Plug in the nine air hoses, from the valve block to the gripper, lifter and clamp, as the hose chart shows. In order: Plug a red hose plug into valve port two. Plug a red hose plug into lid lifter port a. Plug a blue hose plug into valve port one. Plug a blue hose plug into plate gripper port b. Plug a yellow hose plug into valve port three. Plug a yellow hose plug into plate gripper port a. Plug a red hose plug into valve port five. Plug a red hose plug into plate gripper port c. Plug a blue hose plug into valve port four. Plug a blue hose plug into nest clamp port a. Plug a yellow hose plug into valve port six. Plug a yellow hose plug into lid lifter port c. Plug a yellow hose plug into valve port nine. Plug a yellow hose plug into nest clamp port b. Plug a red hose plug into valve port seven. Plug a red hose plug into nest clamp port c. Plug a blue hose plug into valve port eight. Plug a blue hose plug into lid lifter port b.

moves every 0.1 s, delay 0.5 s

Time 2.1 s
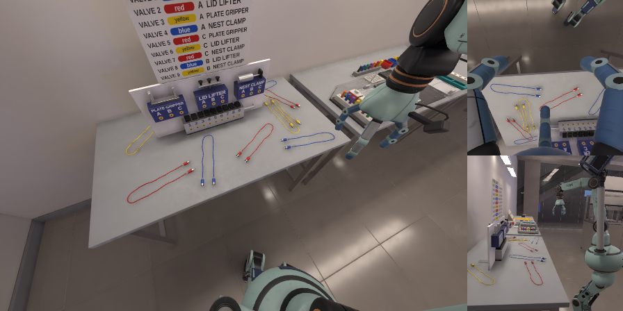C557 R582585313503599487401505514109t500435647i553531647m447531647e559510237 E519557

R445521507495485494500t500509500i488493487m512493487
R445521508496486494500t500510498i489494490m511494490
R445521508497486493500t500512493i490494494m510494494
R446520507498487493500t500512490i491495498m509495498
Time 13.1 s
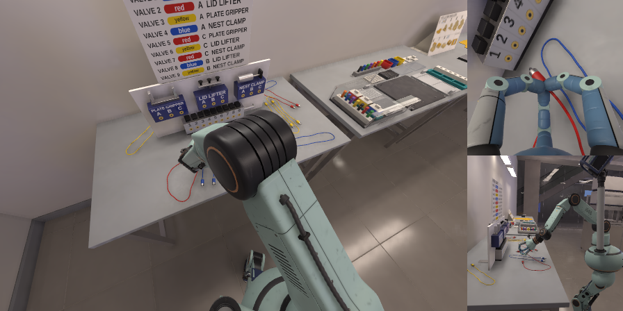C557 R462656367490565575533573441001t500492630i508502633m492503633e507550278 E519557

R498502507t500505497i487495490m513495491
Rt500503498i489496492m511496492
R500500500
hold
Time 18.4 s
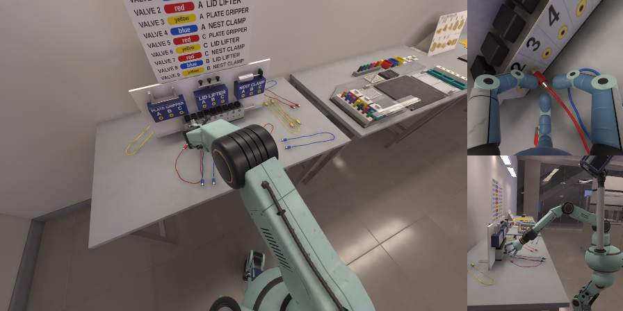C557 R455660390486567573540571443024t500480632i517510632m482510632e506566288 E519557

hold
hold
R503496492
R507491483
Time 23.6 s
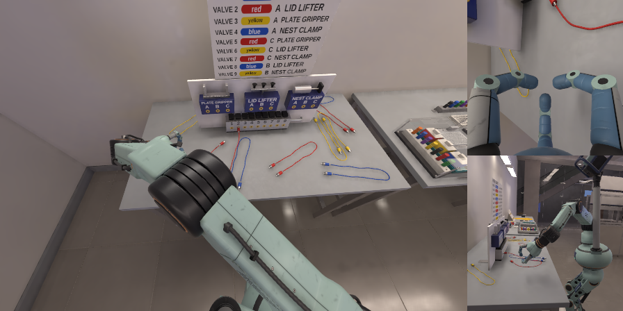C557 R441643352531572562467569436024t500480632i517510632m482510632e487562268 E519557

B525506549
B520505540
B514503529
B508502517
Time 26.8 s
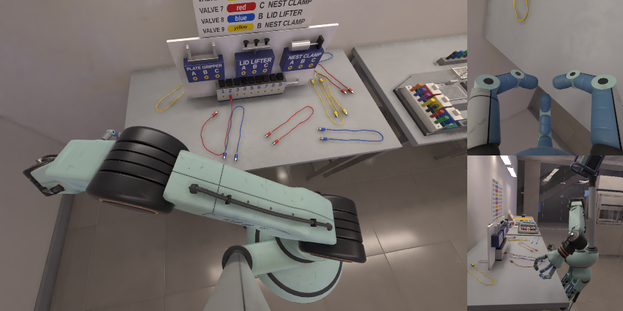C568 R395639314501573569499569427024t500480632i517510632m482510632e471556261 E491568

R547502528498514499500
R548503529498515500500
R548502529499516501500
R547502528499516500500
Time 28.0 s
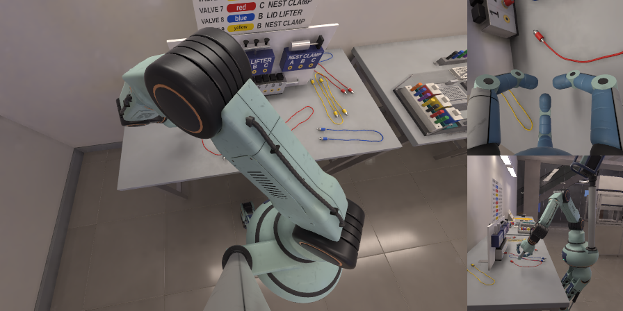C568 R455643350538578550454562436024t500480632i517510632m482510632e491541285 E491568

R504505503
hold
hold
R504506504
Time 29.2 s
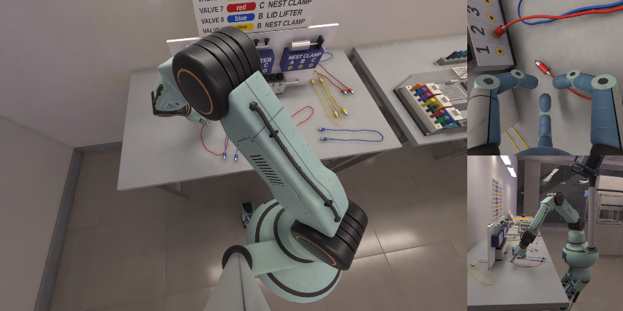C568 R471655362542579544446561443024t500480632i517510632m482510632e495546296 E491568

R501505501
hold
R500501500
hold
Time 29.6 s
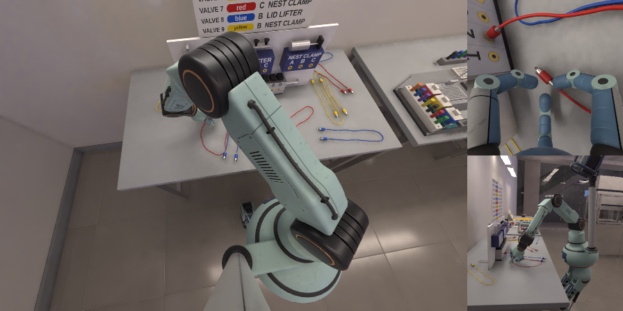C568 R475661366542579545445562443024t500480632i517510632m482510632e496550300 E491568

hold
hold
R501501501500501499500
R501503501
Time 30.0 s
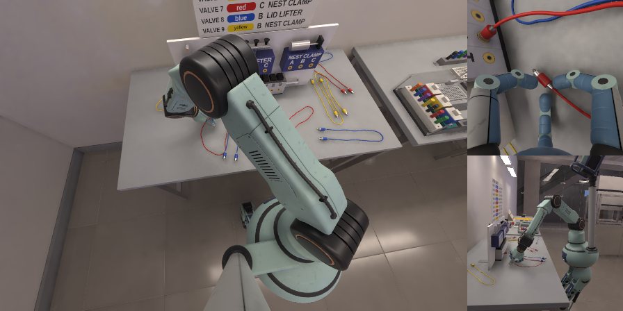C568 R475663367542579545445561443024t500480632i517510632m482510632e496551301 E491568

R500506501
R500508500
R500507500
Rt500505500i496499501m504499501
R501504501
R502503501
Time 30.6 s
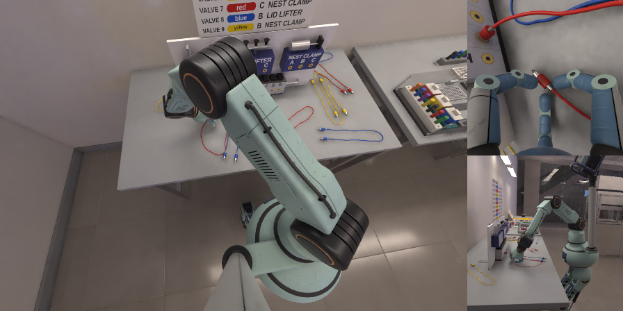C568 R476664367543578544445562444024t500480632i517510632m482510632e495552301 E491568

Ri495500501m505500501
Rt500498500i495499500m505500500
Ri495499500m505499500
Rt500498501i495499500m505499500
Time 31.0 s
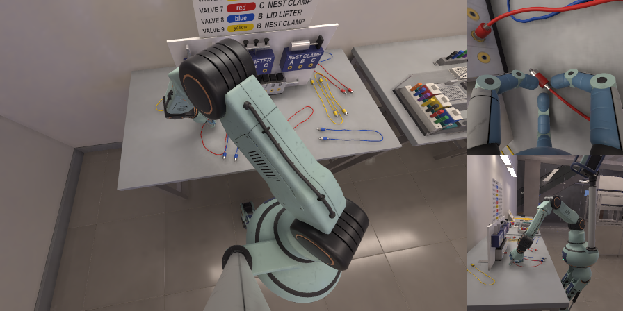C568 R475665367543579544445561443020t500483632i517507632m483507632e495553302 E491568

R500502500i495499500m504499500
Ri499501500m501502500
Rt500503499i497500498m503500498
R501503501t500504498i496499496m504499497
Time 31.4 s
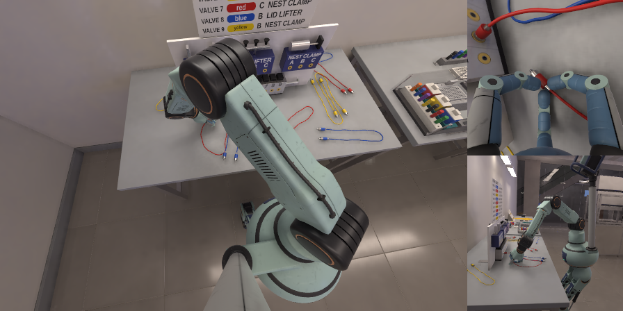C568 R475665367543579544445562443012t500484632i512505632m488505632e495553301 E491568

hold
Rt500504498i495499497
Rm505499498
hold
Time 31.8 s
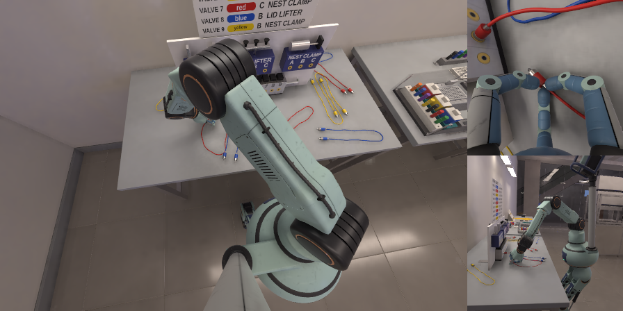C568 R475665367543579545445562444009t500483633i510504633m491504632e495553301 E491568

hold
R500497500t500502500i494498497m505498497
R501494500t500502500i493498496m506498496
R501489500t500502500i492497495m507498495
R501486500t500504499i492497495m508497495
R503482500500498499500t500505498i491497494m509497494
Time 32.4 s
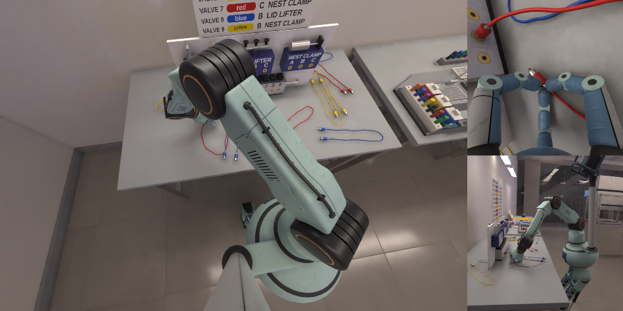C568 R475665367543578545445562444007t500485631i509504632m491503632e495553301 E491568

R507479499501494497500i490496494m510496494
R513477498502490495500t500505498i489495493m511496493
R518476498502486494500t500504498i489496492m512496492
R524476497502481494500t500504498i488496492m513496492
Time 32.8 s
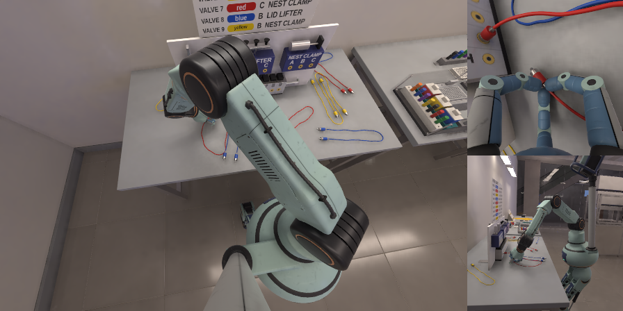C568 R476663367543578545445562444006t500486631i509503632m491503632e496551301 E491568

R528477496502478493500t500505498i487495491m514496491
R532476495502477493500t500505497i486495490m514495490
R534475494502477494500t500506497i485495489m515495489
R535475493501478495500i485494489
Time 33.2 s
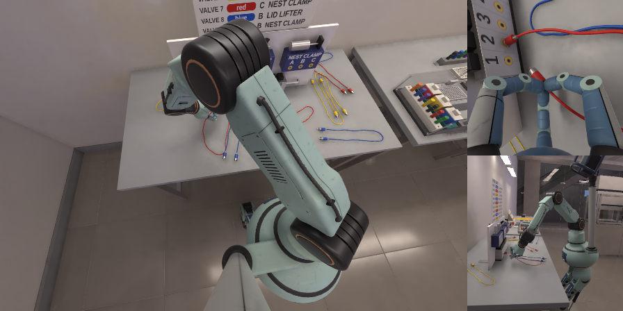C568 R479654367542576550453565440002t500490630i508502632m491502632e499544298 E491568

R536475493501479495500
R536475494501480495500
R533476496501481495500
R527481506501484496500
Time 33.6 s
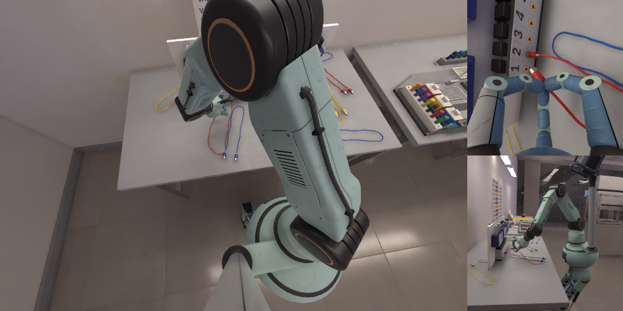C568 R490643366531570564481570432002t500491630i508502633m492502633e511529292 E491568

R519487517500488496500
R508495524500493497500
R501500526
R498502522
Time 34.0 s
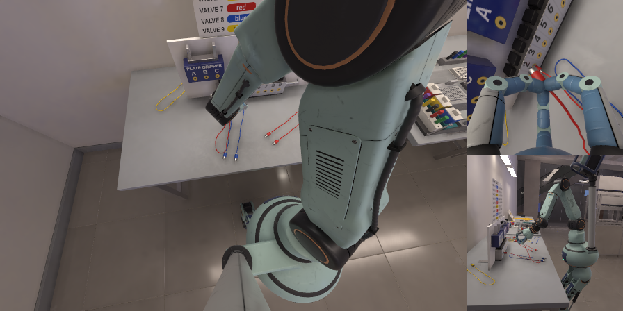C568 R506632363514567573509572431001t500491630i508502633m492502633e528516283 E491568

R498501515
R499500507
R500500502
R500500500500499500500
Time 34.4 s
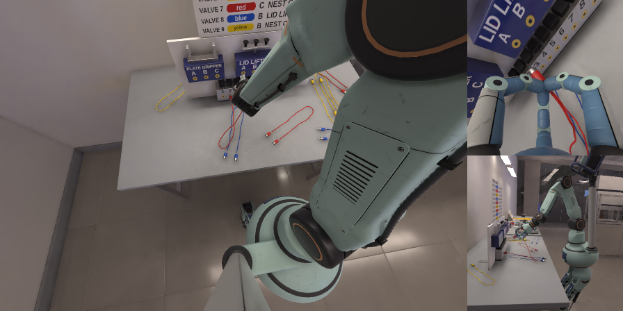C568 R514626369503566575526572435001t500491630i508502633m492502633e537513280 E491568

hold
hold
hold
hold
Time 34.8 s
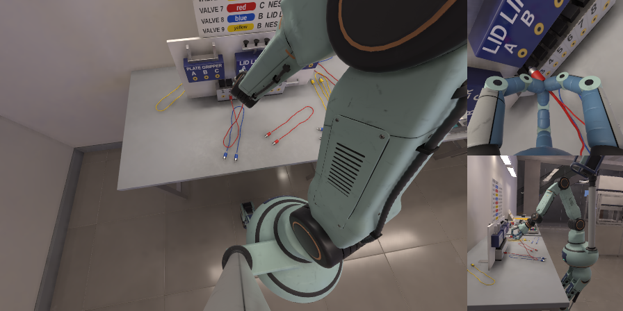C568 R513626376503566575526572435001t500491630i508502633m492502633e536515284 E491568

hold
hold
hold
hold
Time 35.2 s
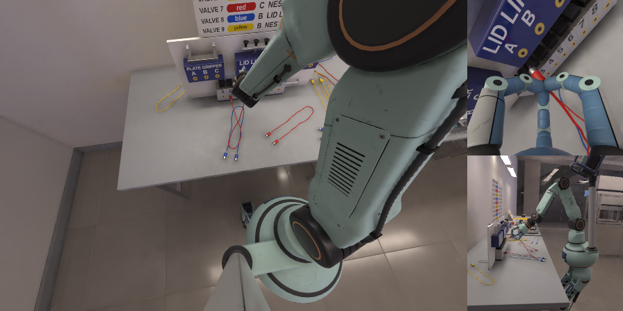C568 R513626376503566575526572435001t500491630i508502633m492502633e536515284 E491568

hold
hold
hold
R501499503
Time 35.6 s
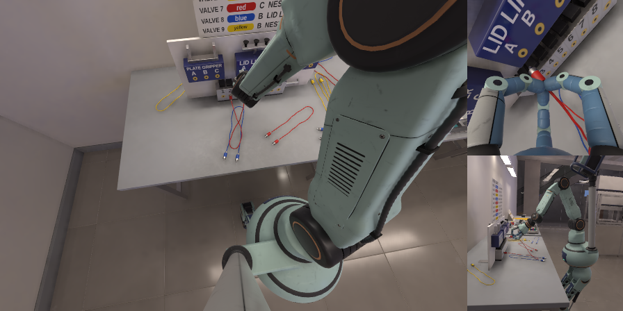C568 R513626376503566575526572435001t500491630i508502633m492502633e536515284 E491568

R502499507
R502499508500501500500
R501499508
R501499507
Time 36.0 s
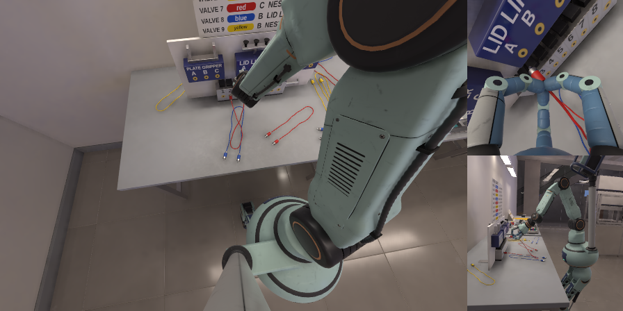C568 R513626376503566575526572435001t500491630i508502633m492502633e536515284 E491568

R502499507500501500500
R501500507
R500500506
R499500506
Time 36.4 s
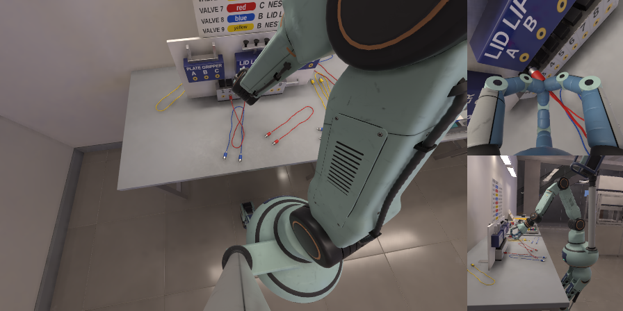C568 R514626378503566575526572435001t500491630i508502633m492502633e536515285 E491568

R499499506
R499500506
R499500506
R499500508
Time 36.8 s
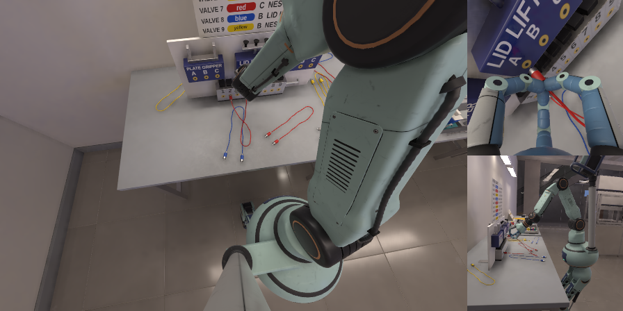C568 R514626381504566575525572435001t500491630i508502633m492502633e536516286 E491568

R498500510
R498500511
R498500512
R498500513
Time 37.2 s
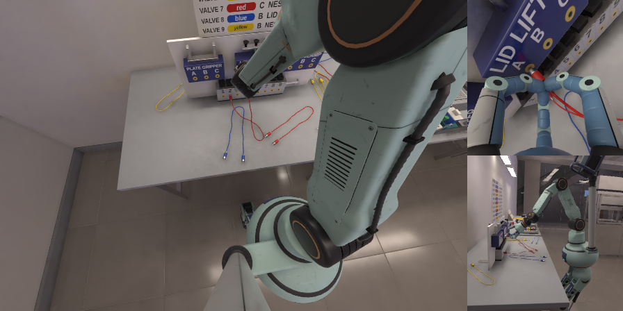C568 R514626384504566575525572435001t500491630i508502633m492502633e535517288 E491568

R498501511i485492489m516492489
hold
hold
R500501506
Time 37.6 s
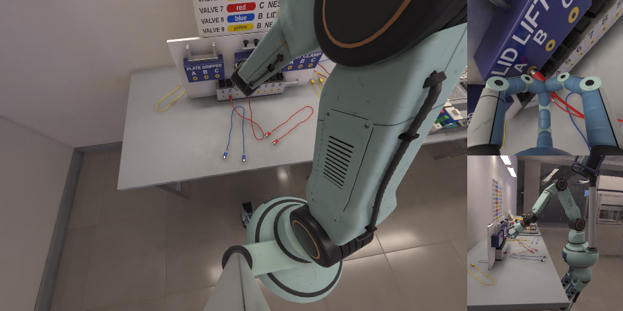C568 R514626386504567574525571435001t500493630i508504633m492504633e535517289 E491568

R500501502
R501501499
R501500497
R501500497
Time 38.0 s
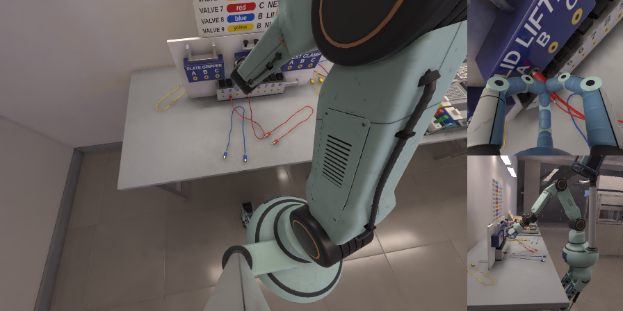C568 R513625387504567574525571435001t500493629i508504633m492504633e535518290 E491568

hold
Rt500507496i484494488
R500500499
hold
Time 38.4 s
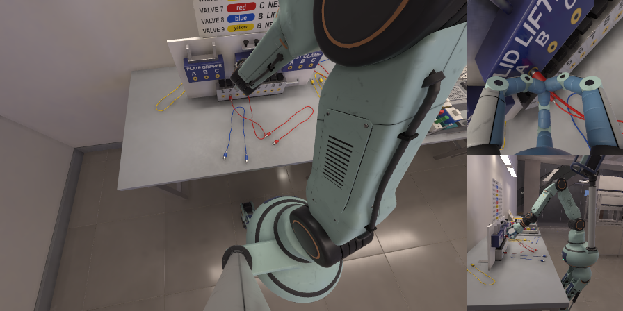C568 R514626386504566575525572435001t500492630i508503633m492503634e535517289 E491568

hold
Ri484493487m517493487
hold
Ri484494487m516494487
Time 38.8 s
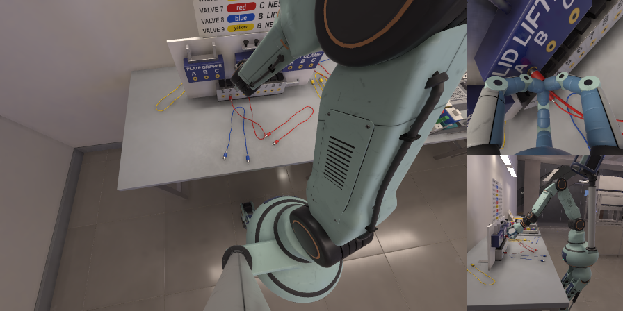C568 R514626385504566575525572435001t500491631i508502634m492502634e535517288 E491568

Rt500502498i492498492m508498492
R500500500t500493501i503505497m497505497
Rt500489502i509508498m491508498
Ri510509499m490509499
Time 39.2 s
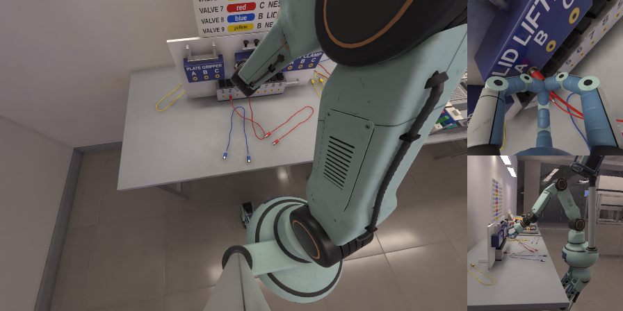C568 R514626385504566575525572435001t500491631i508502634m492502634e535517288 E491568

Rt500494501i508506501m492506501
hold
Ri501500501m499500501
hold
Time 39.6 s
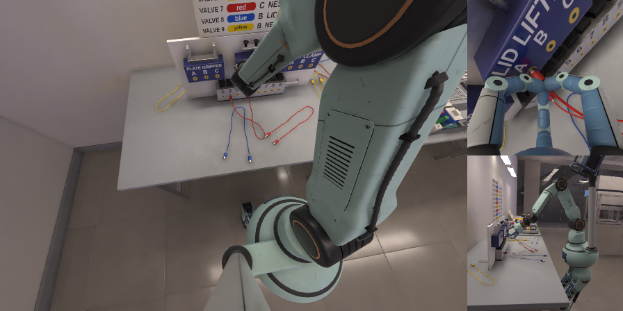C568 R514626385504566575525572435002t500490631i508502633m492502633e535517288 E491568

hold
R500500501
hold
R500499500
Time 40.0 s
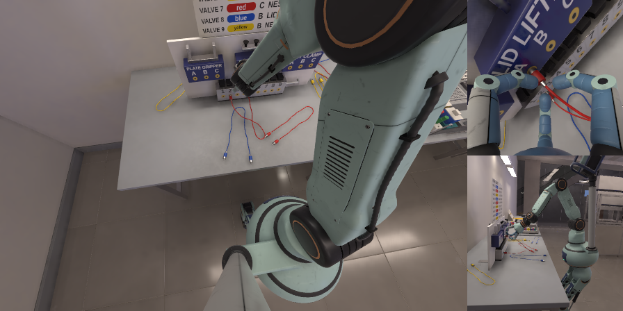C568 R514626385504566575525572435024t500480633i517510632m482510632e535517288 E491568

R500498499
R500496497
R501493495
R501491492
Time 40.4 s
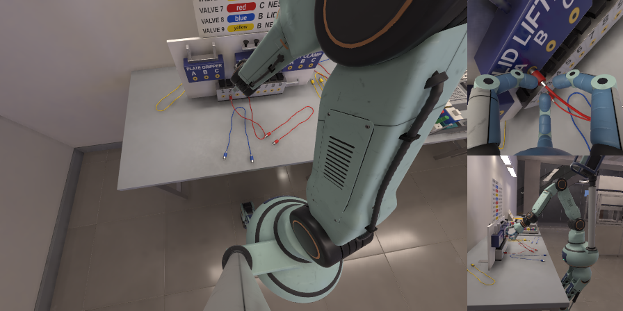C568 R514626385504566575525572435025t500480633i518510633m482510633e535517288 E491568

R501490491
R502491492
R501495495
hold
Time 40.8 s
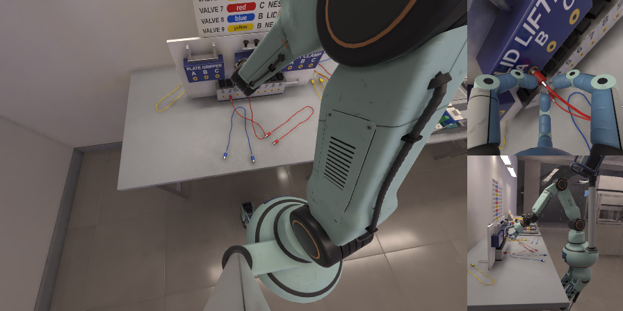C568 R514625385504566575525572435025t500480633i518510633m482510633e536517287 E491568

hold
hold
hold
hold
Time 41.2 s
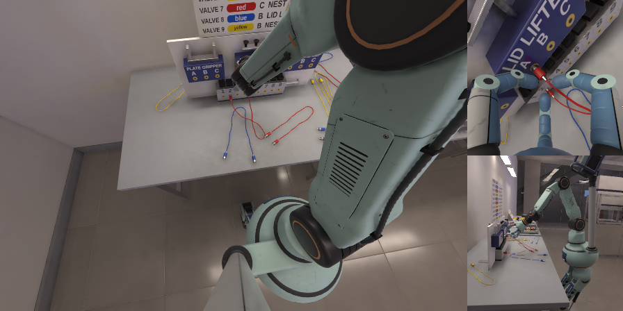C568 R514621381504566575525572435025t500480633i518510633m482510633e537514283 E491568

hold
hold
hold
hold
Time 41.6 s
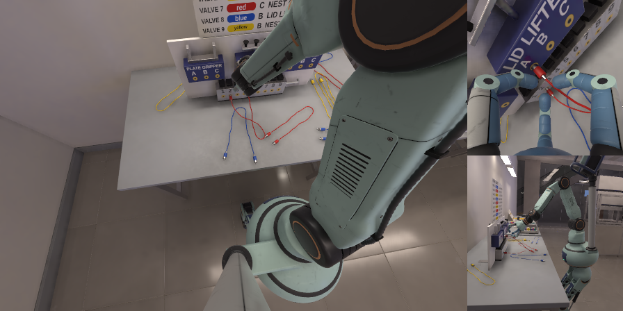C568 R514620381504566575525572435025t500480633i518510633m482510633e537514282 E491568

hold
hold
hold
hold
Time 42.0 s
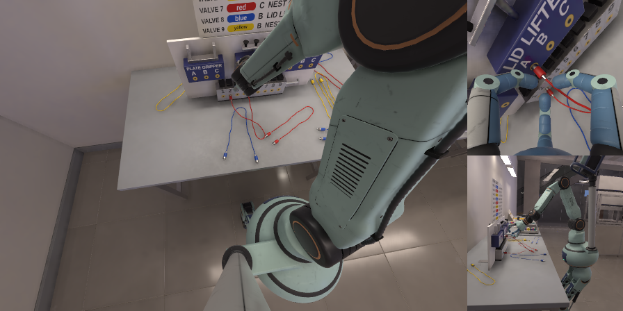C568 R514620381504566575525572435025t500480633i518510633m482510633e537514282 E491568

hold
hold
hold
hold
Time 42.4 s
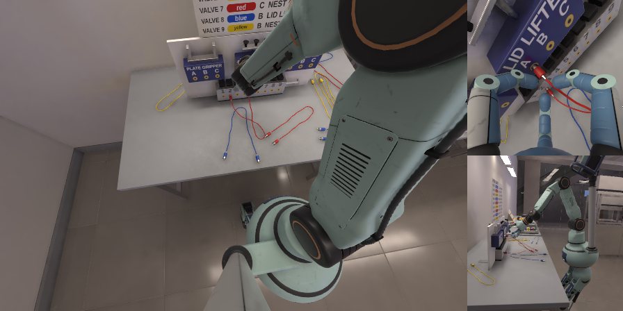C568 R514620381504566575525572435025t500480633i518510633m482510633e537514282 E491568

hold
hold
hold
hold
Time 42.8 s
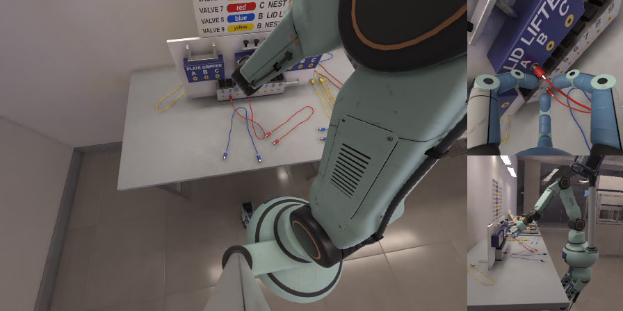C568 R514620381504566575525572435025t500480633i518510633m482510633e537514282 E491568

hold
hold
hold
hold
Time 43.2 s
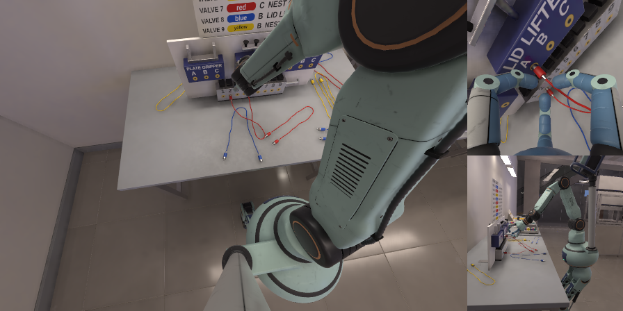C568 R514620381504566575525572435025t500480633i518510633m482510633e537514282 E491568

hold
hold
hold
hold
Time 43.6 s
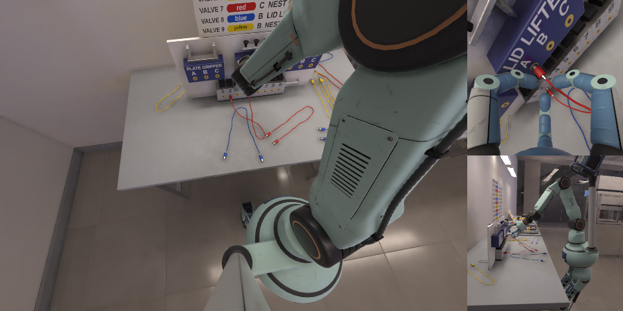C568 R514620381504566575525572435025t500480633i518510633m482510633e537514282 E491568

hold
hold
hold
hold
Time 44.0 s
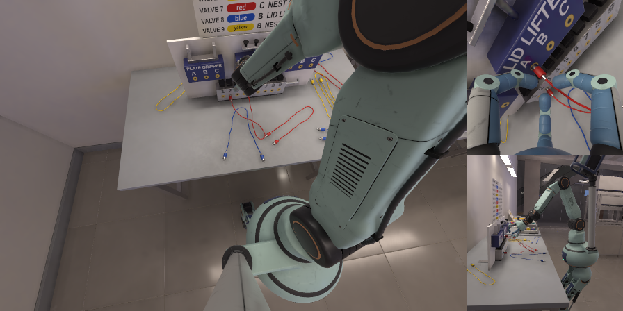C568 R514620381504566575525572435025t500480633i518510633m482510633e537514282 E491568

hold
hold
hold
hold
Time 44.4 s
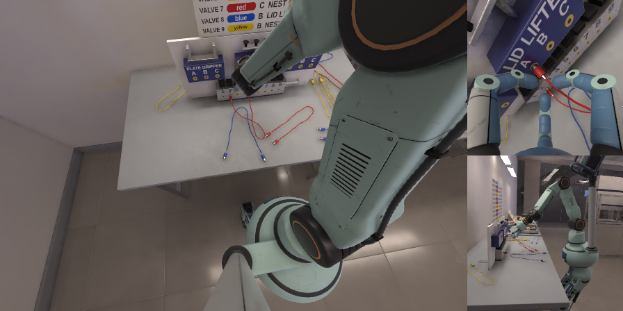C568 R514620381504566575525572435025t500480633i518510633m482510633e537514282 E491568

hold
hold
hold
hold
